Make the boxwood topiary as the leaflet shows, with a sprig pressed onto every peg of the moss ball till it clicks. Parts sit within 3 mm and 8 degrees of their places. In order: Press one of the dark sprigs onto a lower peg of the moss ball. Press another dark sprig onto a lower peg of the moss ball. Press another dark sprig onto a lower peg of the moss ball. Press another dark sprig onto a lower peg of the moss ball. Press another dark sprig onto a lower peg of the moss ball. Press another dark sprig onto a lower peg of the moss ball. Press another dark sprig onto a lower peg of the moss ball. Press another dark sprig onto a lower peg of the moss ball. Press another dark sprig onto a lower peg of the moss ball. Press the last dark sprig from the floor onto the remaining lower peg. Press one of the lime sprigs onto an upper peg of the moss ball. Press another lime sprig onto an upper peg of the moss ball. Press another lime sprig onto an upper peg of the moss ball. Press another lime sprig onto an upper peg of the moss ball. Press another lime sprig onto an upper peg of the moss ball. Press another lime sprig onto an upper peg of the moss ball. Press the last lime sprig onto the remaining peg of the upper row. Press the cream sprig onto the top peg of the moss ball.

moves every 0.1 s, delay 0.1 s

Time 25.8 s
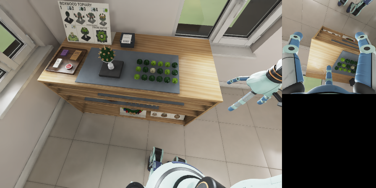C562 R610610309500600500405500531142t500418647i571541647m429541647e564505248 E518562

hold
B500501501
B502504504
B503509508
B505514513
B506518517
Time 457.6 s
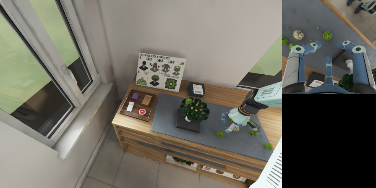C548 R632662330500600497402500518049t500467647i528516647m472516647e595539284 E515548

R503530497
R501522499501500499500
R500511500
hold
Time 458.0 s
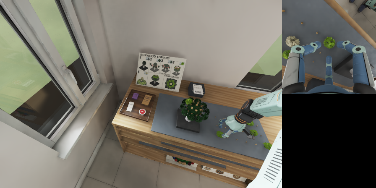C548 R633674329500600500402500517049t500467647i528516647m472516647e598545286 E515548

R500500500
hold
hold
hold
R499506500
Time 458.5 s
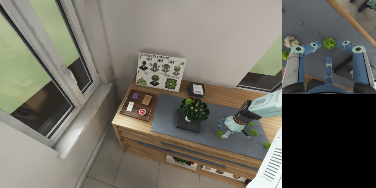C548 R634674329500600500402500517049t500467647i528516647m472516647e598545286 E515548

R499512500
R500516500
R500516500
R500514500
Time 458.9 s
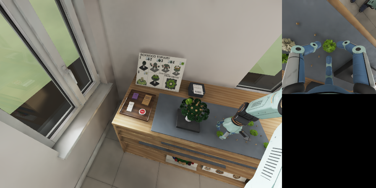C548 R633680329500600500402500517049t500467647i528516647m472516647e599549288 E515548

R500512500
R500509500
R500506500
hold
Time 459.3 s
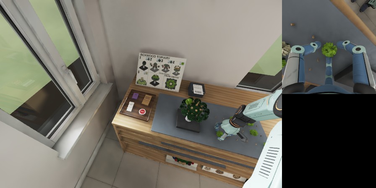C548 R633685329500600500402500517049t500467647i528516647m472516647e601552290 E515548

hold
Rt500506500i495498500m505497500
hold
Rt500506500i496498500m505497500
Rt500506500i496497500m506497500
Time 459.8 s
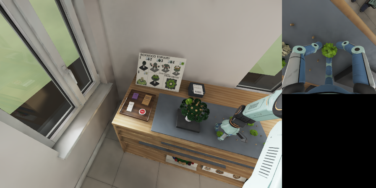C548 R633685329500600500402500517040t500472647i524515647m476514647e601552290 E515548

Rt500505500i496497500m506497500
Rt500506500i496497500m502499499
Rt500501500i499500500m503498499
Rt500504498i495497498m507496497
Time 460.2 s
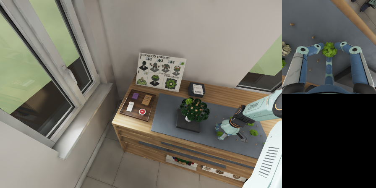C548 R633684329500600500402500517033t500477647i522512647m478513647e601552290 E515548

Rt500505498i493496497m509495497
Rt500505498
hold
hold
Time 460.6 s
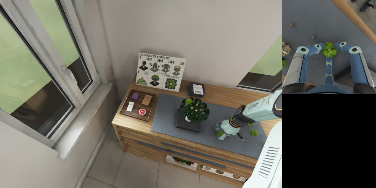C548 R633685329500600500402500517031t500478647i521512647m479512647e601552290 E515548

R500498499
R500496499
R500492499
R500488499
R500486500
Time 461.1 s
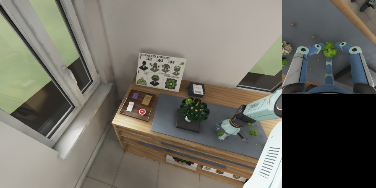C548 R633682329500600500402500517031t500478647i521512647m479512647e600549288 E515548

R499484500
R498478501
R497471501499499500500
R493463502498498499500
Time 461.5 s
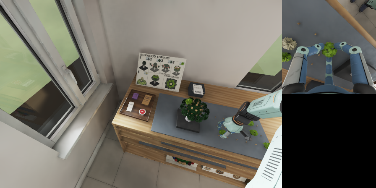C548 R633674329501600500401501517031t500478647i521512647m479512647e597543286 E515548

R489457504498497498500
R485456506498497496500
R481456507498496495500t500506498i493496497m509495497
R478459507497496494500t500506497i492496496m510495496
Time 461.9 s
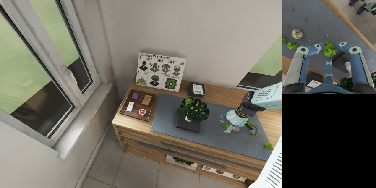C548 R628655331506600498401506513031t500478647i521512647m479512647e587531280 E515548

R476461507497495493500i491496496
R473463509497494492500
R469465509497494491500i492496497
R466467510498493489500
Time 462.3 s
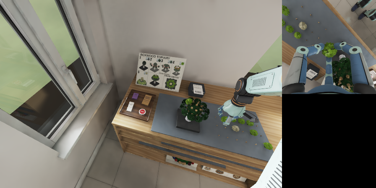C548 R617638334517598495402518504031t500478646i521512646m479512647e574522276 E515548

R464470510499492489500
R461474510499492488500t500505498i493496497m509495496
R459477510500491487500t500504499i495497498m508496497
R457482511502490486500
